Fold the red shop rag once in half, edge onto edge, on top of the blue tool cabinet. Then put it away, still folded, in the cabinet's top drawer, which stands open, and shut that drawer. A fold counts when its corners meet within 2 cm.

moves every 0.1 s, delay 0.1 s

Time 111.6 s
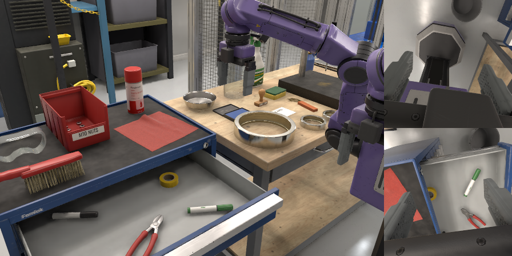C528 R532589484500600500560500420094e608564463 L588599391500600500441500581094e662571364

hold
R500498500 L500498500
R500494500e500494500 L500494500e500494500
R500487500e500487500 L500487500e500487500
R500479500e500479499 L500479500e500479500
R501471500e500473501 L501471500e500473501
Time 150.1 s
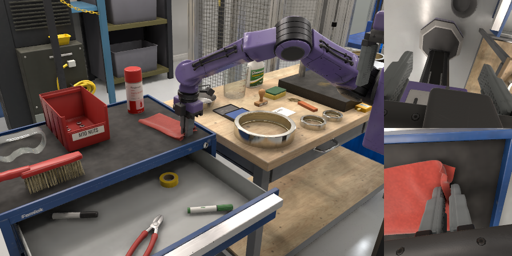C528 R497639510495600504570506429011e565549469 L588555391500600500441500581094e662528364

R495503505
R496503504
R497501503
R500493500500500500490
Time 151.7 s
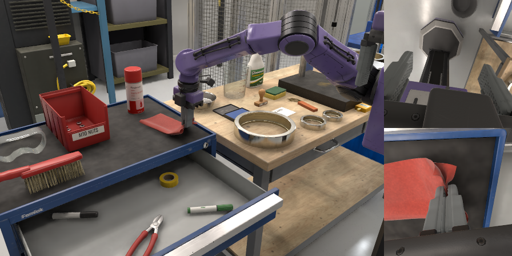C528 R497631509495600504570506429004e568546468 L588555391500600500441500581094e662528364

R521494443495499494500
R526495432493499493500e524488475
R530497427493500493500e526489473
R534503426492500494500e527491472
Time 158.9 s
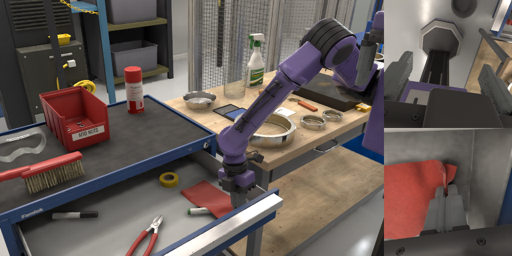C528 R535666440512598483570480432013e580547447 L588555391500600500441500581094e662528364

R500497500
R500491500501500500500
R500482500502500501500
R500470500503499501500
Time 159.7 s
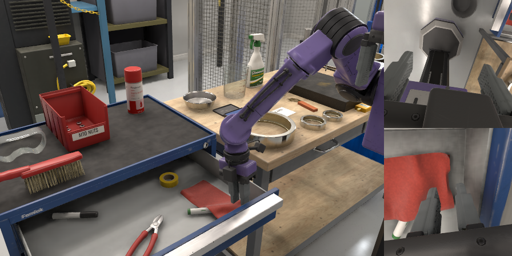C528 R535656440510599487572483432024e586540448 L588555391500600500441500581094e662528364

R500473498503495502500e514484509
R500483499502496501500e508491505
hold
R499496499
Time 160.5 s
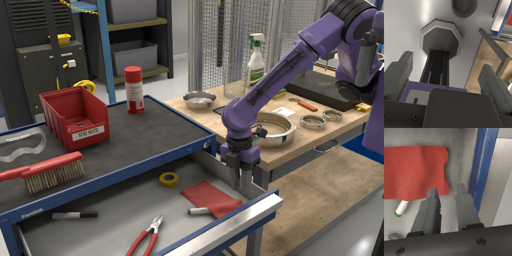C528 R535645439508599491577488437024e591533451 L588555391500600500441500581094e662528364

R504482491502488504500e513489506
R512475479503480506500e521484506
R520474467504474506494e524483507
R528479455505470506500e520485507
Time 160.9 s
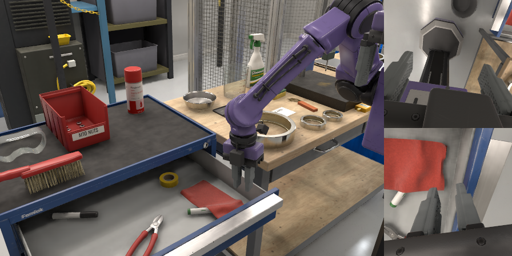C528 R537639434504600494586493450018e596530453 L588555391500600500441500581094e662528364

R531486447505469505490e514490505
R529496445504470504500e504498500
R524506447502473502494e495505497
R518510456500478501500e491508494
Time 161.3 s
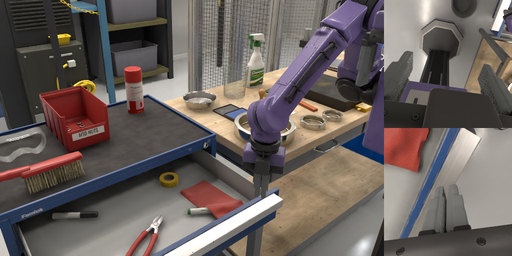C528 R546637419500600500598500479000e599528454 L588555391500600500441500581094e662528364

R513511466499484500500e491509493
R508507480499490500500e495506495
Re497503497
R502501496
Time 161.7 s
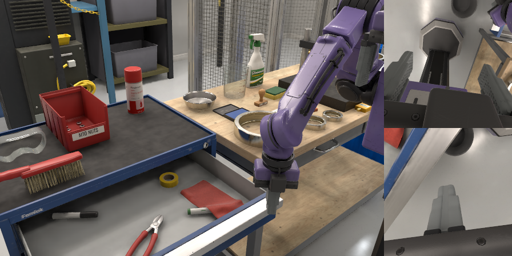C528 R549639410500600500600500492000e597530452 L588555391500600500441500581094e662528364

R501500499500499500500
hold
R500500500
R500502500
R501511499
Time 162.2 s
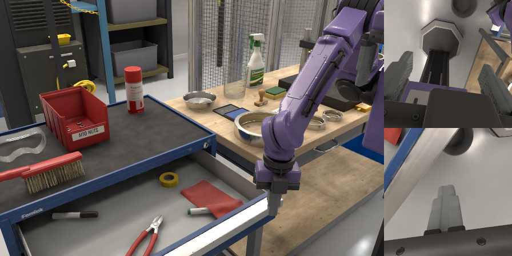C528 R549639410500600500600500494000e597530452 L588555391500600500441500581094e662528364

R501522498
R502535497
R502543496
R500541500
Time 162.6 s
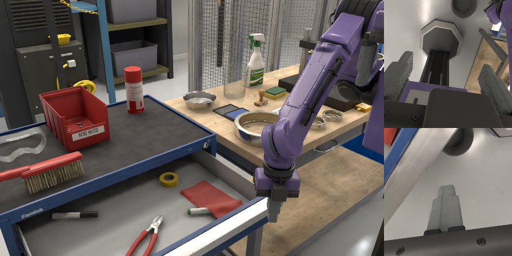C528 R549646409500600500600500494000e595532450 L588555391500600500441500581094e662528364

R496533505
R492521512500500501500
R489510516
R486504519501500501500
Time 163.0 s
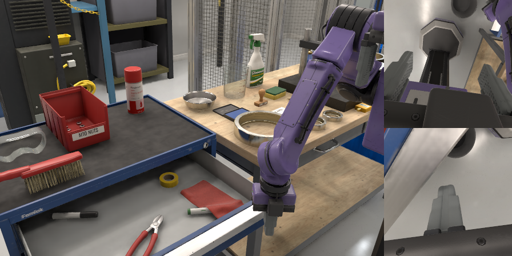C528 R548656411500600500600500494000e591538446 L588555391500600500441500581094e662528364

R484501522502500501500
R479500528505500503500
R473500536508500506500
R466500545512500509500
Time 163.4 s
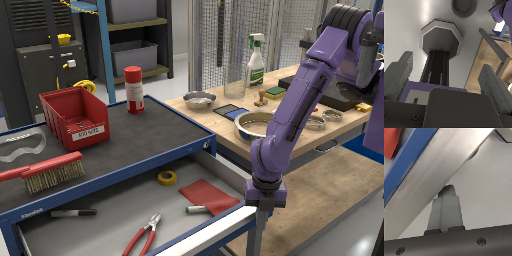C528 R544656417499600502600502494000e588538448 L588555390500600500441500580094e663528364

R462499551514500511500
R459499554514500511500e498505496
R459498554512500509500e492505501
R460499553508500506500e484504510
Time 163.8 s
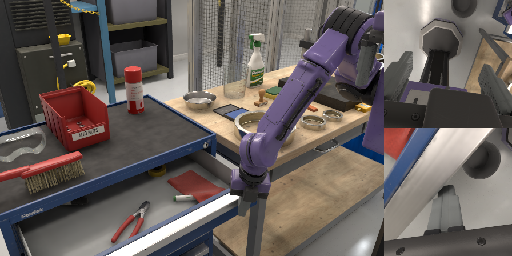C528 R533657432488598516599513495000e589539446 L588555391500600500441500581094e662528364

R461499552
R461499552
R461498552
R461498552
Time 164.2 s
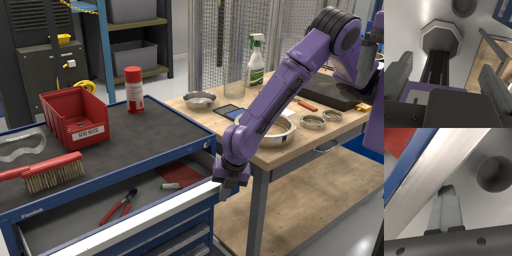C528 R521657447485597521599516496000e583540451 L588555391500600500441500581094e662528364

R462498551
R463498550
R465499547
R470499540
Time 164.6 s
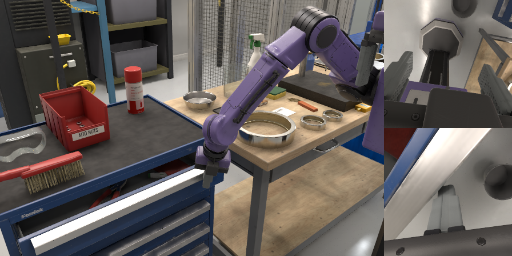C528 R509657464485597520599516496000e573542462 L588555391500600500441500581094e662528364

R477499531
R485499520
hold
hold
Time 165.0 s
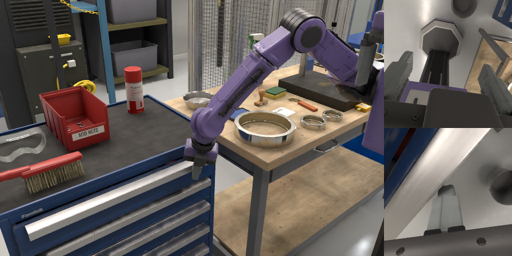C528 R503657472485597521599516496000e570543467 L588555391500600500441500581094e662528364

hold
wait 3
R499500502
R498500503
R496500505
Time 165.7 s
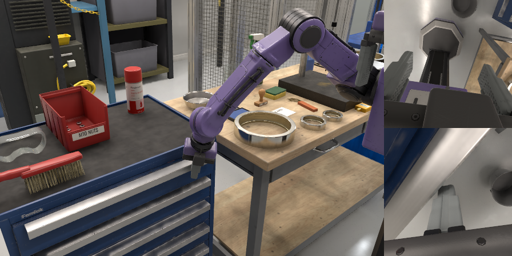C528 R503656472485597521599517496000e570544467 L588555391500600500441500581094e662528364

R495500507
R495500507
R495500507
R496499506
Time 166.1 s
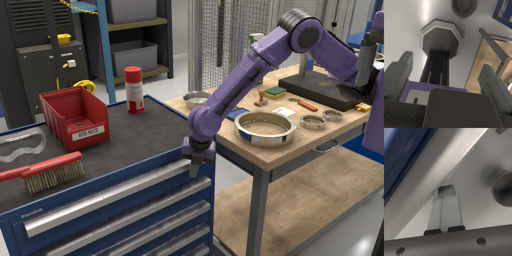C528 R501656474485597521599517496000e569544469 L588555391500600500441500581094e662528364

R496499506
R495499507
R493499509
R500500501500500500500
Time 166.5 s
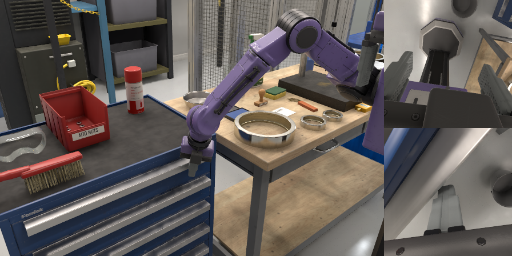C528 R501656475485597521599516496000e568545470 L588555390500600500441500580094e663528364

R499500500
R499500501
hold
hold
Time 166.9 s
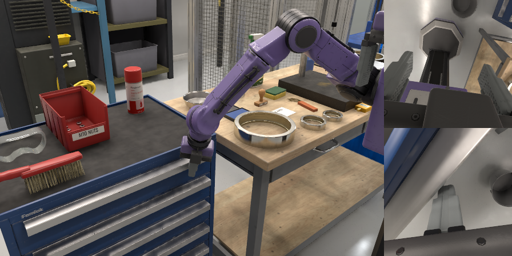C528 R501656475485597520599516496000e568544470 L588555391500600500441500581094e662528364

hold
R504497495501500501500
R510494487501500501513
R519488476
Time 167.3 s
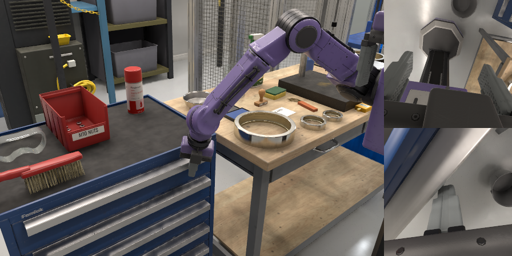C528 R501656475485597521599516496000e568544470 L588555391500600500441500581094e662528364

R525480468500500501540
R530470465500500500540
R531462467500500500538
R529459472
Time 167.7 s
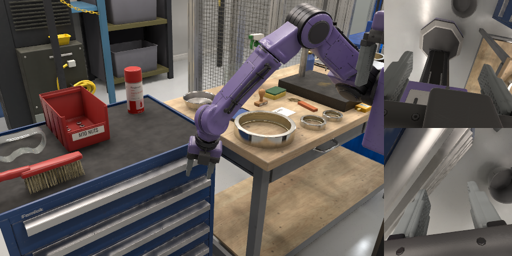C528 R507652467484596521598517496053e574539465 L588555391500600500441500581094e662528364

R526461476500500499513
R521468482
R515476486
R509486491
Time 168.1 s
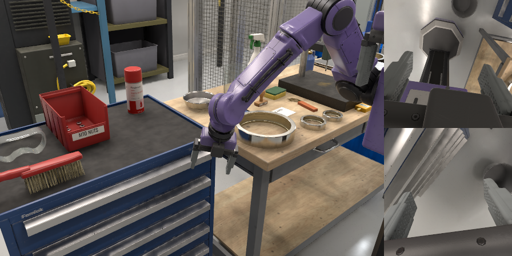C528 R516639458484596521598517496094e586530463 L588555391500600500441500580094e662528364

hold
hold
hold
hold
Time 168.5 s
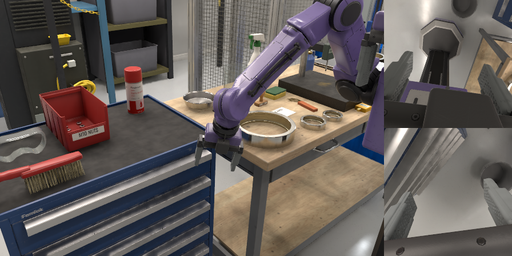C528 R517637457485597521599517496094e587529463 L588555391500600500441500581094e662528364

hold
hold
hold
hold
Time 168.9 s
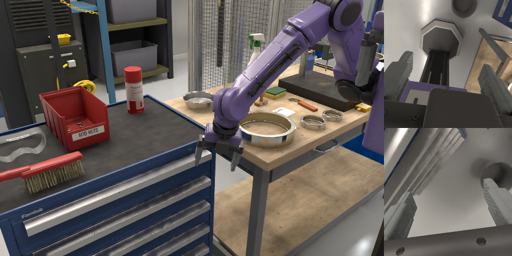C528 R517636457485597521599516496094e587529463 L588555391500600500441500581094e662528364

hold
hold
hold
hold
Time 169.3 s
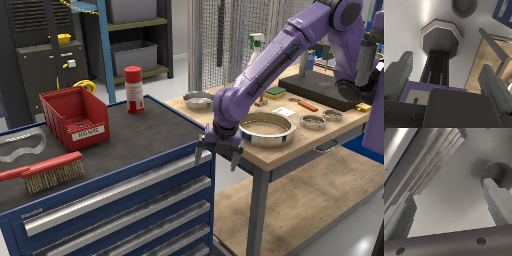C528 R517637457485597521599516496094e587529463 L588555391500600500441500581094e662528364

done
